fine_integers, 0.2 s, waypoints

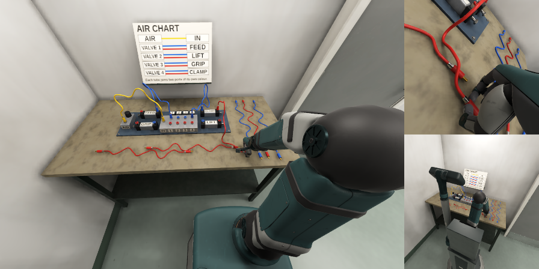R 428 -70 854, -11 -9 -99, 99 -7 -10, 2, tips 18 33 108, 19 56 108, 7 44 63. Base. Head 0 49. Camera 18 172 1473, 66 0 -75, -1 -100 0
42835,-6998,85367,-22790,-21370,2145,160,1836,3347,10761,1879,5584,10845,665,4430,6286,0,0,0,-72,8486

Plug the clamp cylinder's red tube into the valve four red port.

42837,-6893,84861,-22790,-21370,2145,0,2053,5742,9056,2355,3391,9135,666,4433,6277,0,0,0,-84,8490
